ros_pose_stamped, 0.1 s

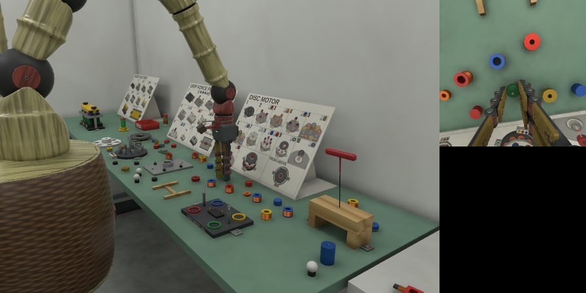R 588 85 27, 1 0 -100, 0 100 0, 24. Base. Camera 98 -934 449, 40 87 -28, 91 -42 -1
pose: {position: {x: 0.5876, y: 0.0853, z: 0.0267}, orientation: {x: 0.000, y: 1.000, z: -0.001, w: 0.003}}
gripper: {position: 0.0238}
base: {forward: 0.0000, left: 0.0000, turn_left: 0.000}

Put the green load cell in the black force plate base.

pose: {position: {x: 0.5876, y: 0.0846, z: 0.0378}, orientation: {x: 0.000, y: 1.000, z: -0.001, w: 0.003}}
gripper: {position: 0.0002}
